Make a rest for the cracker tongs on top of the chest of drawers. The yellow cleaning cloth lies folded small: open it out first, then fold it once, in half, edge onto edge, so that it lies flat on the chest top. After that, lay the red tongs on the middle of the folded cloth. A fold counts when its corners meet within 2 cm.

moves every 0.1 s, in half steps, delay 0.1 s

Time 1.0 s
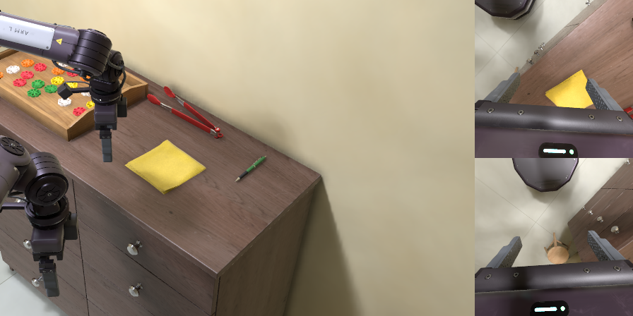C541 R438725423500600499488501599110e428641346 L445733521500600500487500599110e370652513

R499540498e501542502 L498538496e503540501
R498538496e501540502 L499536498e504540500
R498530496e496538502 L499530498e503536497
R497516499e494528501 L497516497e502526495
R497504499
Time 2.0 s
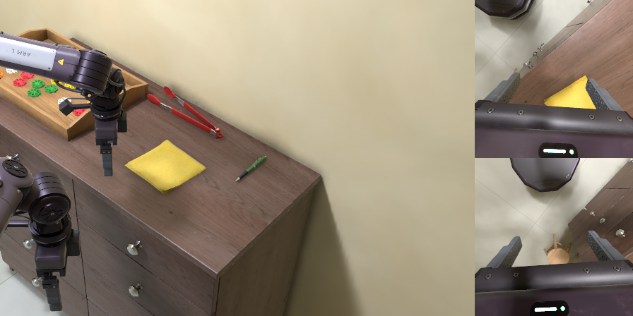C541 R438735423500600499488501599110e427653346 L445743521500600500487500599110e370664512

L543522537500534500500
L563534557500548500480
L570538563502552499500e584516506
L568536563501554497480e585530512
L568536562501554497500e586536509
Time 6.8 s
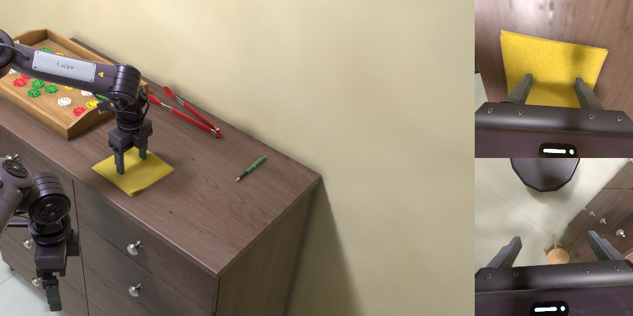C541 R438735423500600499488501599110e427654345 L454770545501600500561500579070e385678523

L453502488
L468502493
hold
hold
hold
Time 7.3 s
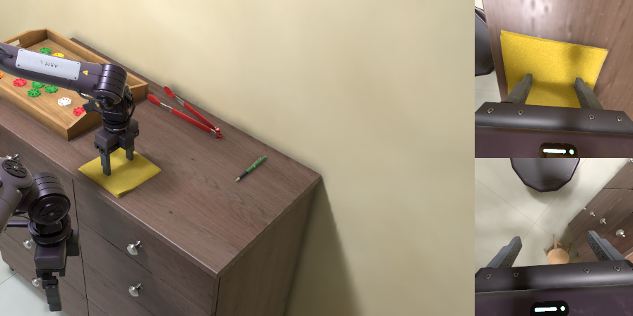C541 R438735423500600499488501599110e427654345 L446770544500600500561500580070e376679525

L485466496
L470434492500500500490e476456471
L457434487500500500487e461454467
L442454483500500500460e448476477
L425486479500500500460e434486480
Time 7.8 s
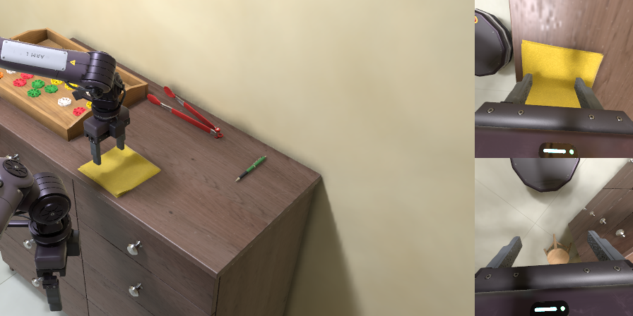C541 R438735422500600499488501599110e427653345 L439759542500600500561500580070e371672520

L416508479498500501460e431484474
L442510484498500501473
hold
L499500498
hold
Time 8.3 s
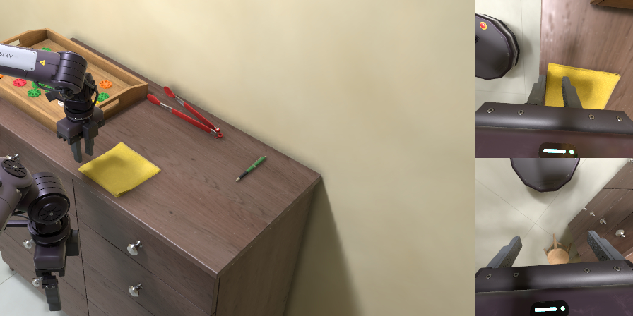C541 R438735423500600499488501599110e427654346 L426760538500600500561500580027e357670515

hold
hold
hold
hold
L497496497
hold
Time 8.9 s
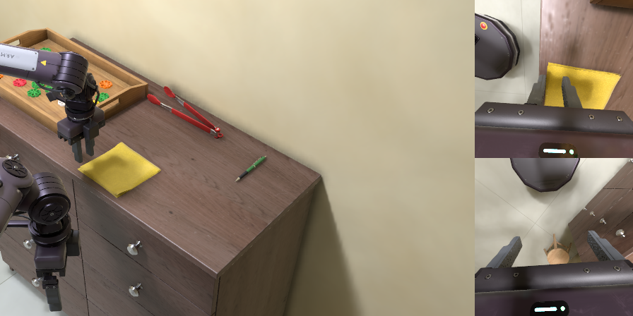C541 R438735423500600499488501599110e427654345 L426760538500600499561501580027e357670515

L497496497
hold
hold
hold
L500518496498500501500
L500538496
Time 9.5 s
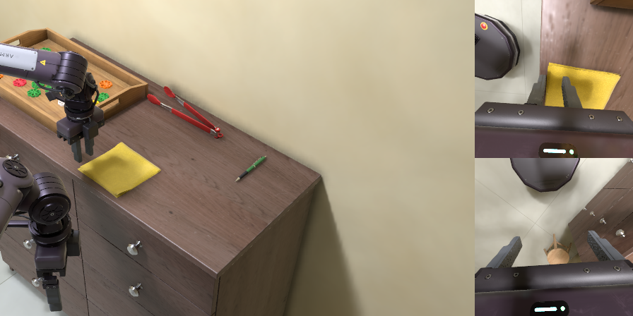C541 R438735423500600499488501599110e427654345 L426760538500600499561501580027e356669515

L499542498499498503500
L498534496
L498522496500500500500
L498510496
L497504499
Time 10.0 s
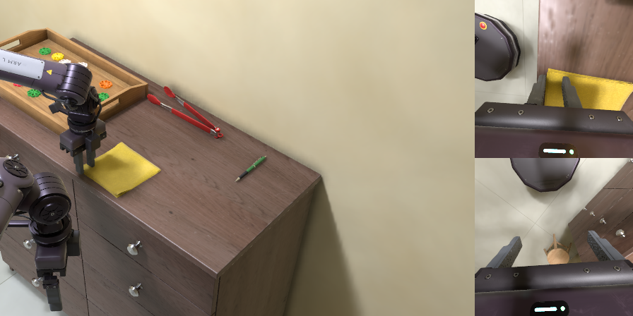C541 R438735423500600499488501599110e427654345 L426769538498600498560503580027e359673519

L497504499
hold
hold
L499502498500500500474
hold
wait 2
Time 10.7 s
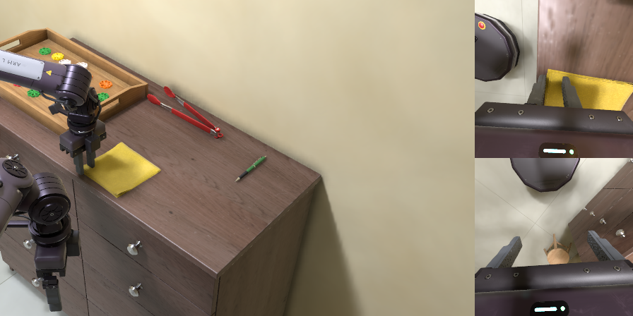C541 R438735423500600499488501599110e427654346 L426770538499600499560502580026e359674519

hold
hold
hold
hold
L497498497
L500486500
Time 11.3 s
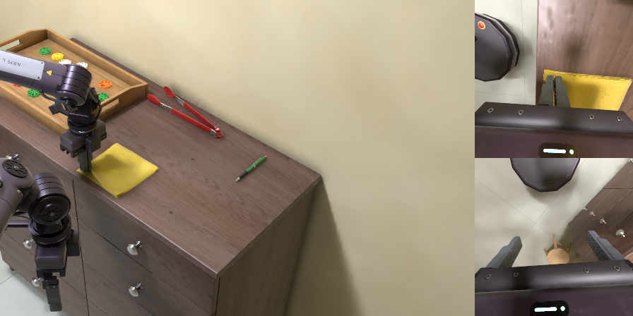C541 R438735423500600499488501599110e427654346 L426770538499600499560502580002e359674519

L503474507
L506466508
L506466508
L503478503
L500490500
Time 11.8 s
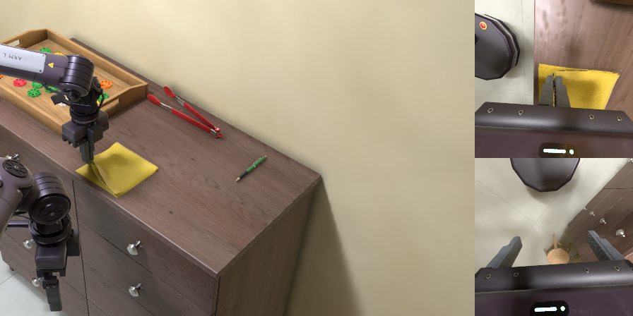C541 R438735423500600499488501599110e427654345 L428763540498600498560502580002e360671518

hold
hold
hold
hold
L509466509
L519432522e526470479
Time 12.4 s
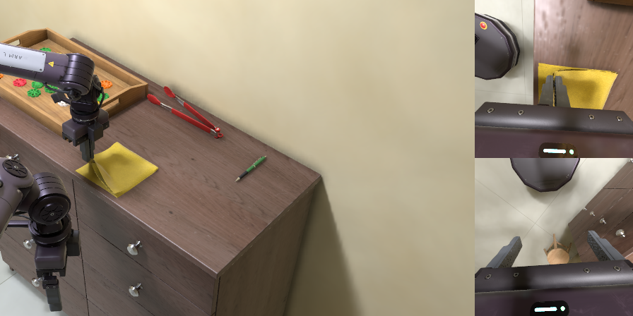C541 R438735423500600499488501599110e427654345 L428762540498600498560502580002e360671518

L525422530e539464476
L530430537e550470479
L538440549e565478484
L547452560502500499500e582486487
L554468566e593496491
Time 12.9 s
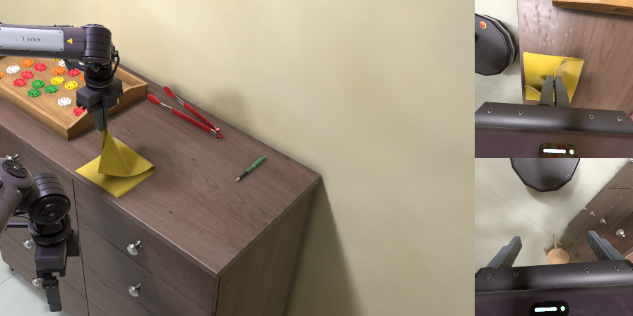C541 R438735422500600499488501599110e427654345 L436744550498600498560502580002e371663512

L556482569e599510495
L556500569
L555514567501500497500
L549530564503500497500
L542542558
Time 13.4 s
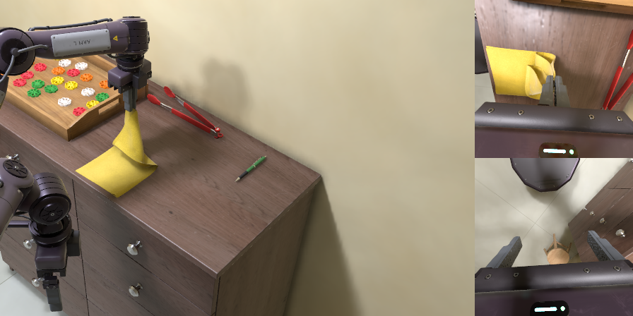C541 R438735423500600499488501599110e427653345 L453743571499600499560502580002e398667511

L534550546
L527554536
L520556528
L515558524
L514554520
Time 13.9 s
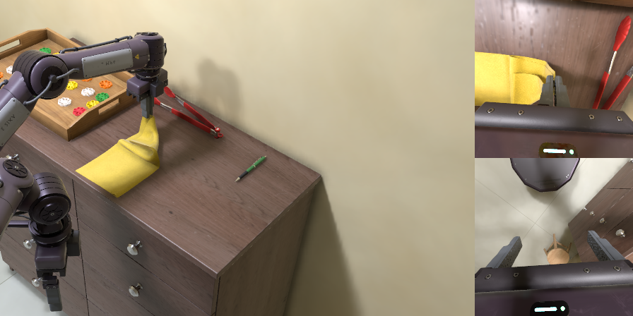C541 R438735423500600499488501599110e427653345 L462757582499600499560501580002e412683515

L509548516
L506540508
L503532501501500497518
L497516499
L497504497
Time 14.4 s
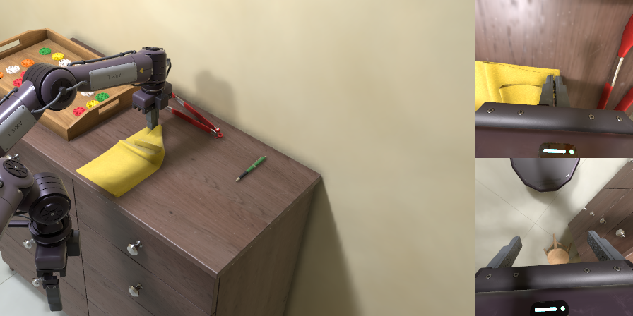C541 R438735423500600499488501599110e427653345 L464769586500600499560500580002e415692518

hold
hold
hold
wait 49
L498496495
hold
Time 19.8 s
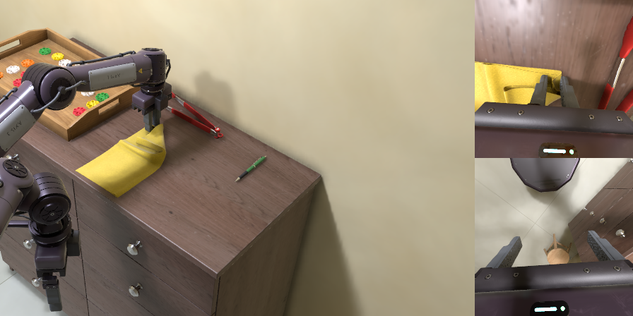C541 R438735423500600499488501599110e427653345 L464770586500600500560500580020e415692518

hold
hold
L496462495
L492430493500502500500
L491430489500514500500
L491454489500528500500
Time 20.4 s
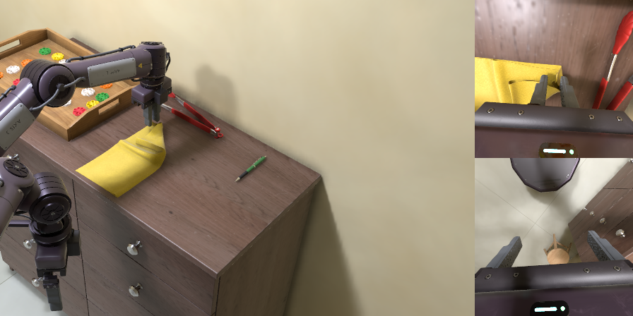C541 R438735423500600499488501599110e427653345 L464764585500600500560500580020e414688517

L492478493500544500500
L493496494501556502503
L492502493500562500500
L494502492502564499500
L494502492502562499500
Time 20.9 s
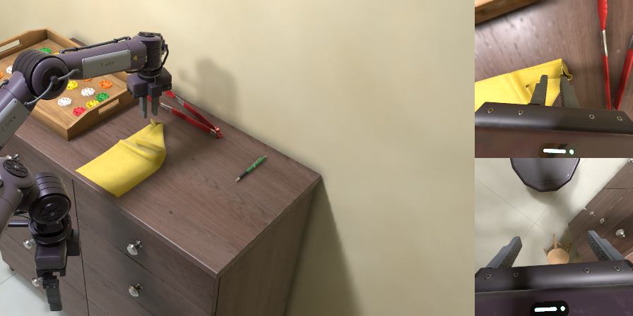C541 R438735423500600499488501599110e427653345 L462757583500600499589500546020e412682515

L493502490500562500500
L492502493500562500500
L493502494500564500503
L495502494499564498500
L494502492501562497500
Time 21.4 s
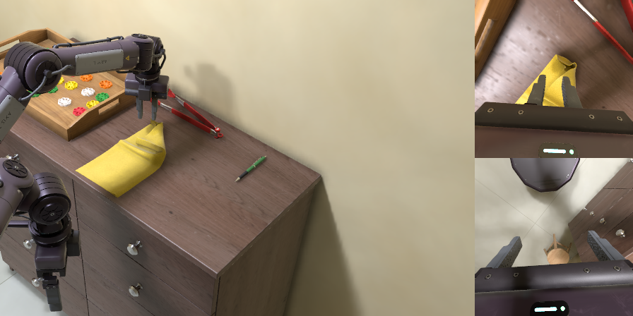C541 R438735423500600499488501599110e427653345 L461758582500600500599500487026e409678513

L492504493502562499500
L494502492500558500500
L496500495500536500500
L497498497
hold
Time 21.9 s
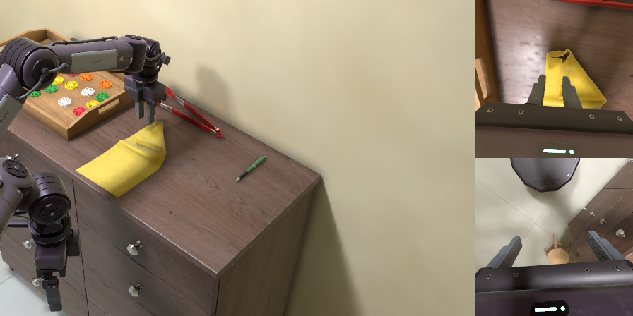C541 R438735423500600499488501599110e427653345 L460759581500600500580500440026e408675512

hold
L498518505504506505497
L496538511507512510500
L497544508505508506500
L499536503
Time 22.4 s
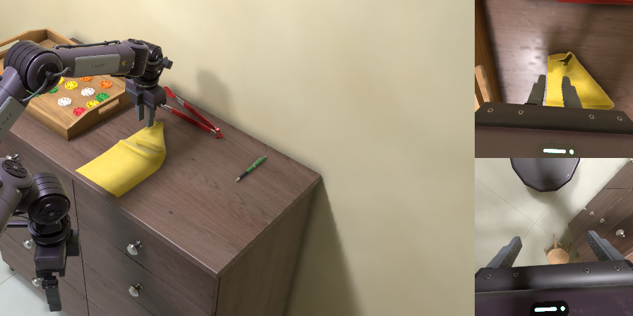C541 R438735423500600499488501599110e427653345 L459764582496600503577505436023e411677512

L497522499502500499500
L497510497
L497504497
L497504497
hold
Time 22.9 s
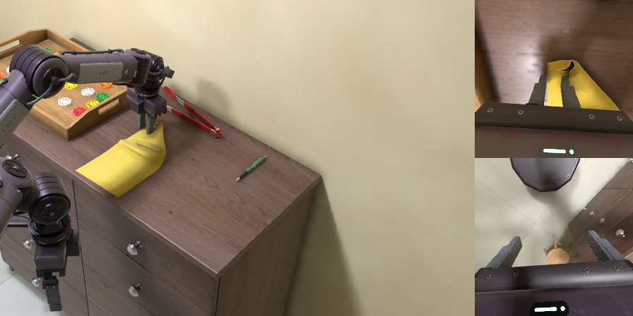C541 R438735423500600499488501599110e427653345 L459770583496600504576506435023e412680513

hold
L497502497498500501477
hold
hold
hold
hold
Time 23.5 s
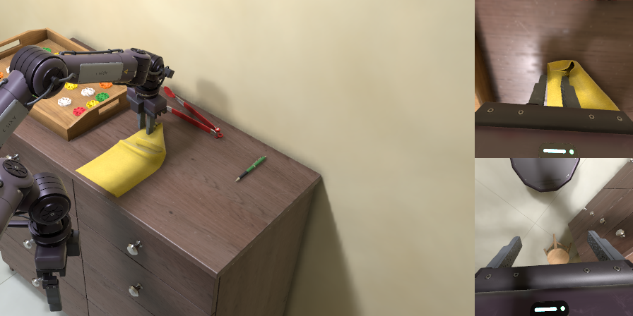C541 R438735423500600499488501599110e427653345 L459770583496600503576505435023e412680513

hold
hold
hold
L498494496
L503480492
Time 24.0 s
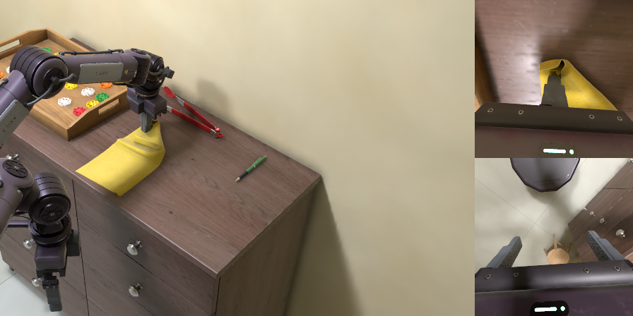C541 R438735423500600499488501599110e427653345 L460770583496600503576505435000e412680513

L508466490
L508460490
L505470491
L502484495
hold
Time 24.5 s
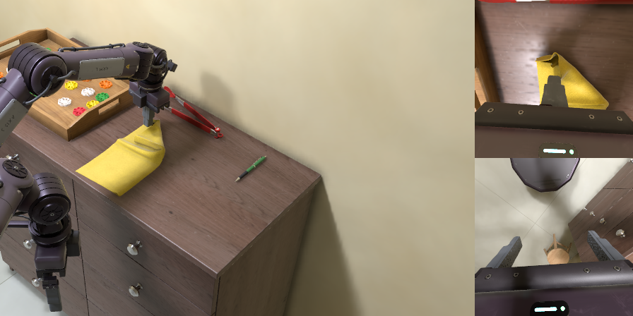C541 R438735422500600499488500599110e427653345 L462763581496600504576506435000e412677511

hold
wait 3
L498498496
L490504502499498498521
L476512515498494495500
L472520520497492493500
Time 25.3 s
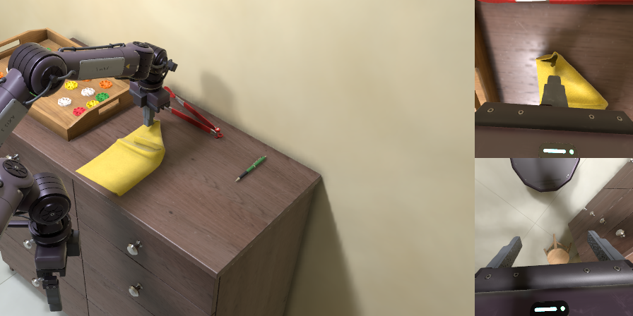C541 R438735423500600499488501599110e427653345 L461763581496600503576505436000e412677511

L482528513
L493526503499498498500
L499516498
L498506496
L498502496
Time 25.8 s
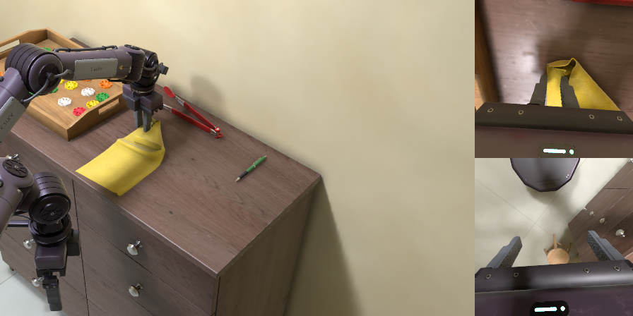C541 R438735423500600499488501599110e427653345 L458770585499600501579501439021e409680515

L497502497
hold
L497502497500500500479
hold
hold
hold
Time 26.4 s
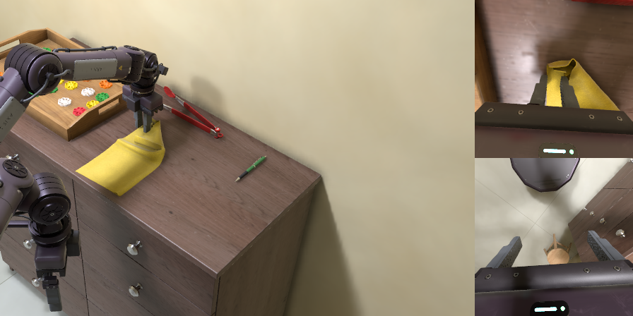C541 R438735423500600499488501599110e427653345 L458770585500600501579501439021e409680515

hold
L497502499
L498500496
L502488495
L505474491
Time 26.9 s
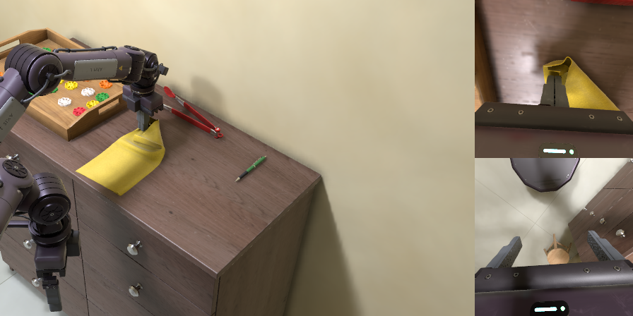C541 R438735423500600499488501599110e427653345 L458770585500600501579501439000e409680515

L508462490
L508464488
L505476491
hold
hold
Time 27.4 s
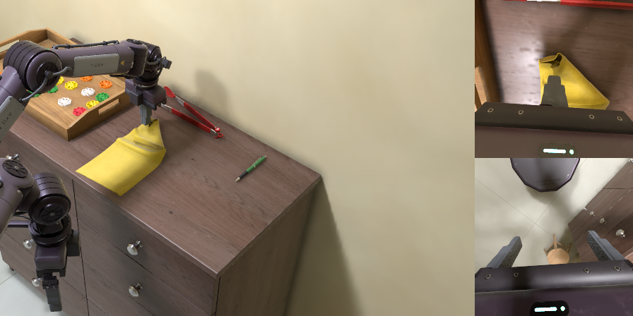C541 R438735422500600499488500599110e427653345 L460763583500600501579501439000e410677513

hold
L474504492502502505524
L455512488505502511525
L465522490
L484528494503500503500
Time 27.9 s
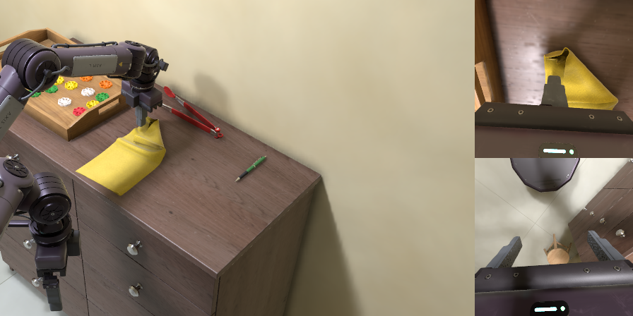C541 R438735423500600499488501599110e427653345 L455765582495600503578505438000e409675512

L492524497
L497512497500500500500
L499504498
hold
L499504498
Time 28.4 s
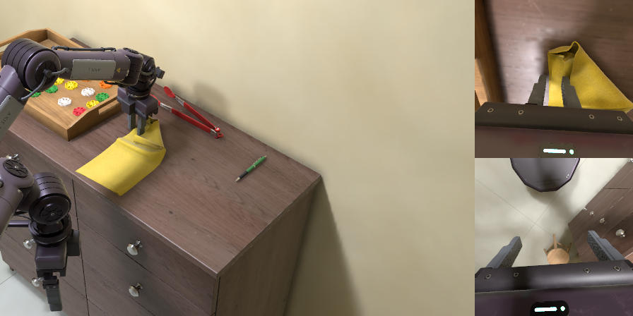C541 R438735423500600499488501599110e427653345 L453770581495600504578507438025e409676512

L499504498500500500475
hold
hold
hold
L495502498
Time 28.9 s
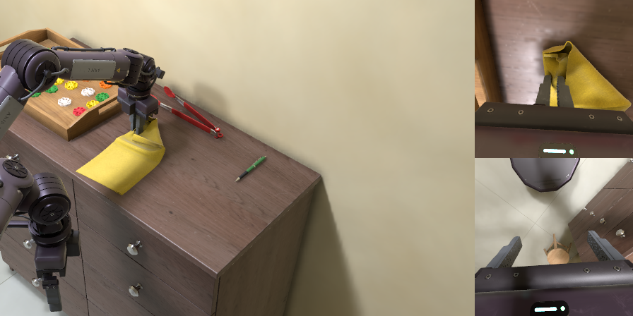C541 R438735423500600499488501599110e427653346 L454770581495600504578506438004e409676512

L495502498
L497500497
L502488495
L505472491
L508462490
